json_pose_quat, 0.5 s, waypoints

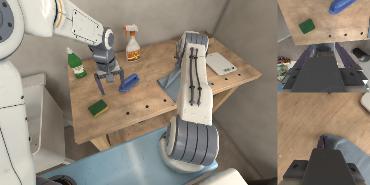R 830 -595 897, 30 -36 -88, -78 -63 0, 3. L 607 -53 1097, 0 0 -100, 0 -100 0, 80. Camera 229 -27 1555, 56 -22 -80, -37 -93 0
{"right": {"position": [0.830, -0.595, 0.897], "rotation": [0.102, 0.876, -0.417, 0.220], "gripper": 0.003}, "left": {"position": [0.607, -0.053, 1.097], "rotation": [0.000, -1.000, 0.000, 0.000], "gripper": 0.080}}

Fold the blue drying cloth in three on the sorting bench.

{"right": {"position": [0.780, -0.618, 0.952], "rotation": [0.129, 0.817, -0.525, 0.203], "gripper": 0.001}}
